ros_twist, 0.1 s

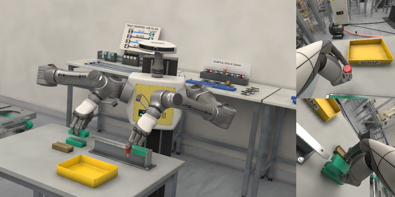R 542 -299 72, -13 -28 -95, 91 -42 0, 32, tips 14 25 134, 26 73 136, 7 73 135, -11 46 60. L 740 -39 104, -2 -42 -91, -100 5 0, 10, tips 16 -33 134, 18 -68 135, 7 -49 67, -11 -47 60. Camera 2312 161 693, -97 -9 -24, -11 99 8

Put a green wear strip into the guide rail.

right_twist: {linear: {x: 0.023, y: 0.046, z: 0.004}, angular: {x: 0.00, y: 0.00, z: 0.00}}
right_gripper: {position: 0.017}
right_thumb: {thumb_x: 0.000, thumb_y: 0.000, thumb_z: 0.000}
right_index: {index_x: 0.000, index_y: 0.000, index_z: 0.000}
right_middle: {middle_x: 0.000, middle_y: 0.000, middle_z: 0.000}
right_ring: {ring_x: 0.000, ring_y: 0.000, ring_z: 0.000}
left_twist: {linear: {x: 0.000, y: 0.000, z: 0.000}, angular: {x: 0.00, y: 0.00, z: 0.00}}
left_gripper: {position: 0.000}
left_thumb: {thumb_x: 0.010, thumb_y: 0.000, thumb_z: 0.000}
left_index: {index_x: 0.000, index_y: 0.000, index_z: 0.000}
left_middle: {middle_x: 0.000, middle_y: 0.000, middle_z: 0.000}
left_ring: {ring_x: 0.000, ring_y: 0.000, ring_z: 0.000}
